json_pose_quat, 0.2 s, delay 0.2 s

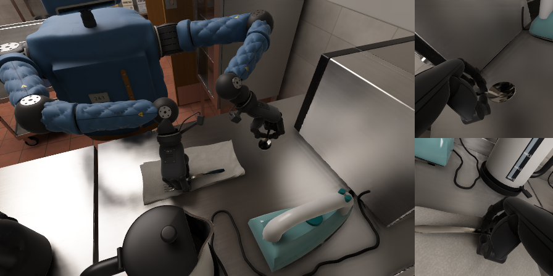R 555 162 4, 0 21 -98, 92 -39 -8, 1, tips 17 32 108, 25 55 109, 6 44 68, -13 42 61. L 520 444 59, 11 13 -99, -30 -94 -16, 0, tips 17 -35 107, 24 -52 108, 6 -45 64, -13 -42 57. Camera 903 107 553, -65 23 -72, 34 94 -1
{"right": {"position": [0.555, 0.162, 0.004], "rotation": [0.087, -0.832, -0.545, -0.059], "gripper": 0.001, "thumb": [0.017, 0.032, 0.108], "index": [0.025, 0.055, 0.109], "middle": [0.006, 0.044, 0.068], "ring": [-0.013, 0.042, 0.061]}, "left": {"position": [0.520, 0.444, 0.059], "rotation": [0.074, -0.984, 0.156, -0.044], "gripper": 0.000, "thumb": [0.017, -0.035, 0.107], "index": [0.024, -0.052, 0.108], "middle": [0.006, -0.045, 0.064], "ring": [-0.013, -0.042, 0.057]}}

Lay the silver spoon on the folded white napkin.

{"right": {"gripper": 0.007, "thumb": [0.018, 0.029, 0.108], "index": [0.026, 0.063, 0.109], "middle": [0.006, 0.044, 0.073], "ring": [-0.013, 0.041, 0.065]}, "left": {"thumb": [0.018, -0.038, 0.105], "index": [0.024, -0.049, 0.106], "ring": [-0.013, -0.041, 0.057]}}
